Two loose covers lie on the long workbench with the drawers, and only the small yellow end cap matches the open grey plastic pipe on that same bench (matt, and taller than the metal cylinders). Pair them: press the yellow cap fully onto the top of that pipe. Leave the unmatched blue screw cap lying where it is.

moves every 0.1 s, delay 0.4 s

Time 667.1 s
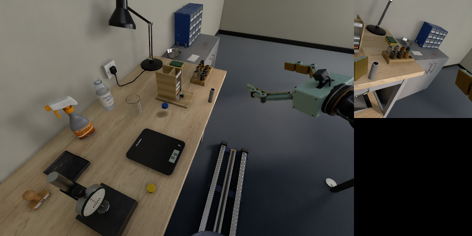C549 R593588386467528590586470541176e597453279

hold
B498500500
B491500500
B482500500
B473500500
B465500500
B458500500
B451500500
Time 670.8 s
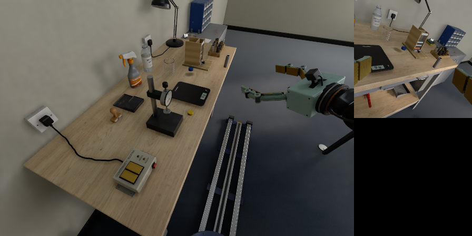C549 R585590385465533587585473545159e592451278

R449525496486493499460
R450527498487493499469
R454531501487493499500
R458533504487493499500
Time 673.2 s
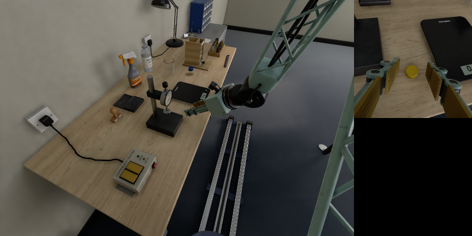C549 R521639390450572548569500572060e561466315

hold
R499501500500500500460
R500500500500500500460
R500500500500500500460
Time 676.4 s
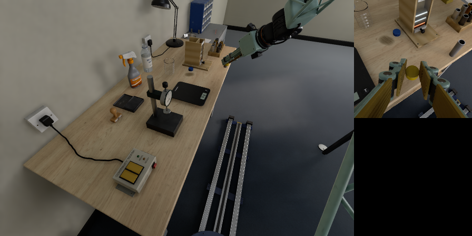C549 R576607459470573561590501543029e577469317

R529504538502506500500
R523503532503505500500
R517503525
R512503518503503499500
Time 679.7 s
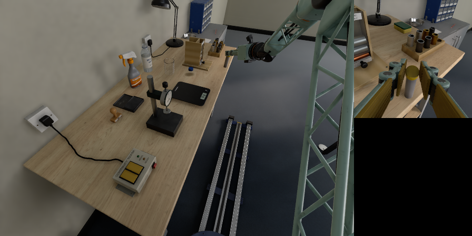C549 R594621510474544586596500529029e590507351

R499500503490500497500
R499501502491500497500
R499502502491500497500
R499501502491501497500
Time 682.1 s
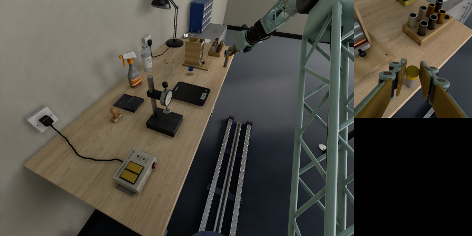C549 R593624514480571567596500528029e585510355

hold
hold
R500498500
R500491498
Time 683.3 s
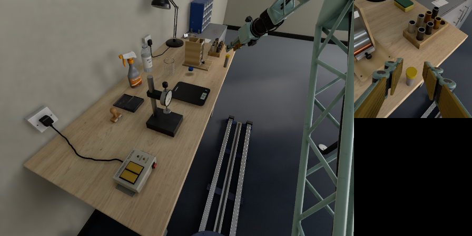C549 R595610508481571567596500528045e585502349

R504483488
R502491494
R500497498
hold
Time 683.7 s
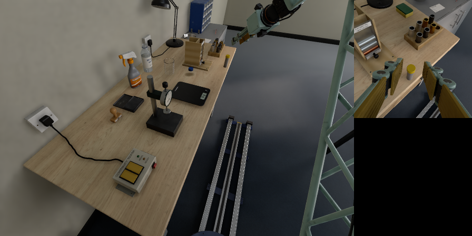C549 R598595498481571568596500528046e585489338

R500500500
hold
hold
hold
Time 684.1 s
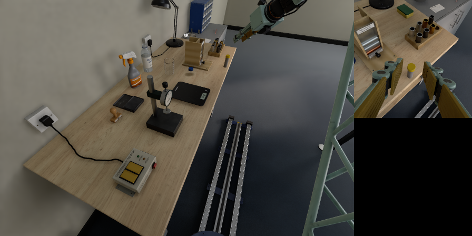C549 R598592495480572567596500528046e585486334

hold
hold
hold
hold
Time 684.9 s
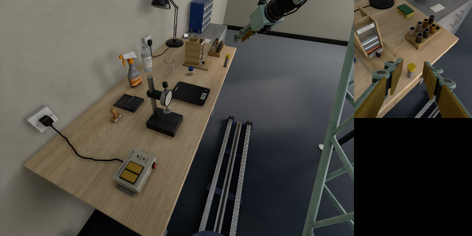C549 R598592495480572567596500528046e585486334

done
